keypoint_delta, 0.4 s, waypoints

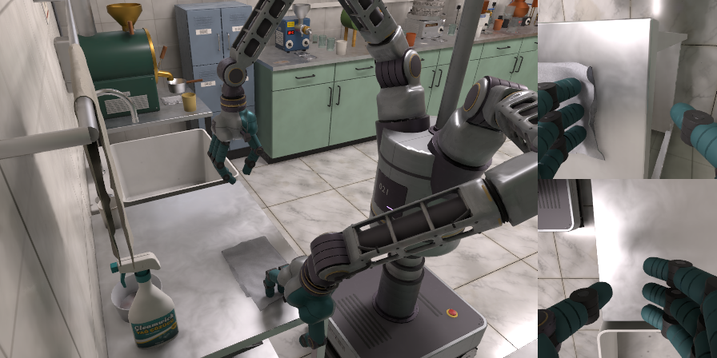R -115 679 1181, 0 100 0, -91 0 -42, 40, tips 0 -35 232, 37 33 234, 0 33 234, -37 33 235. L 63 838 695, -17 91 37, 38 41 -83, 118, tips 0 74 232, 37 -72 235, 0 -73 235, -37 -73 234. Camera 1695, 0 52 86, 100 0 0

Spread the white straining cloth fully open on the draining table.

R500500500504500502496500498t500499500i500500500m500500500r500500500 L502502495496497510502501496t500495500i500505500m500505500r500505500
